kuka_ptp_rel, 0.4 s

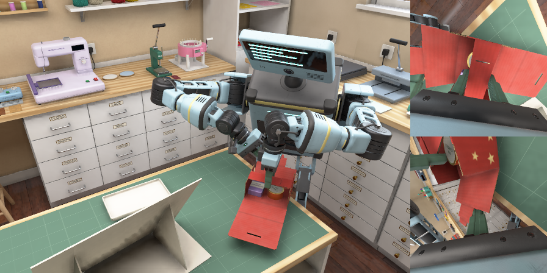R joints 140 50 -107 134 -72 31 77, 380 -34 85, 1 76 -65, -3 -65 -76, 0. L joints 130 10 -81 82 96 -101 -18, 520 -2 108, 1 0 -100, 100 -3 1, 43. Torso joints 331. Base. Camera 1406 101 798, -80 -30 -51, -35 94 -1

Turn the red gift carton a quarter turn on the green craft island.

R: PTP_REL {A1 -0.46, A2 0.11, A3 4.42, A4 -4.82, A5 7.17, A6 4.78, A7 -6.30}
L: PTP_REL {A1 0.02, A2 0.04, A3 0.08, A4 0.56, A5 0.06, A6 -0.08, A7 -0.13}
L: GRIP(36.8)
